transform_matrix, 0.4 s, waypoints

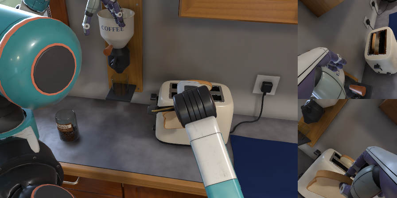R 467 -5 247, 27 30 -91, 61 68 40, 0, tips 16 37 120, 17 54 120, 7 32 72, -8 30 66, -17 31 58. L 373 254 424, 0 0 -100, -100 0 0, 93, tips 15 10 122, 21 -103 119, 4 -105 123, -13 -106 119, -28 -102 98. Camera 44 -431 690, 48 67 -57, 82 -58 1
right matrix: -0.740 0.615 0.272 0.467 0.672 0.677 0.299 -0.005 0.000 0.404 -0.915 0.247; gripper: 0.000; thumb: 0.016 0.037 0.120; index: 0.017 0.054 0.120; middle: 0.007 0.032 0.072; ring: -0.008 0.030 0.066; little: -0.017 0.031 0.058
left matrix: -0.001 -1.000 0.000 0.373 -1.000 0.001 0.001 0.254 -0.001 0.000 -1.000 0.424; gripper: 0.093; thumb: 0.015 0.010 0.122; index: 0.021 -0.103 0.119; middle: 0.004 -0.105 0.123; ring: -0.013 -0.106 0.119; little: -0.028 -0.102 0.098

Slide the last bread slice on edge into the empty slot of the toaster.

right matrix: -0.740 0.627 0.242 0.527 0.672 0.693 0.260 0.020 -0.005 0.356 -0.935 0.306; thumb: 0.016 0.040 0.119; index: 0.018 0.051 0.119; ring: -0.008 0.030 0.064; little: -0.017 0.031 0.059
left matrix: -0.001 -1.000 0.000 0.373 -1.000 0.001 0.000 0.254 0.000 0.000 -1.000 0.424
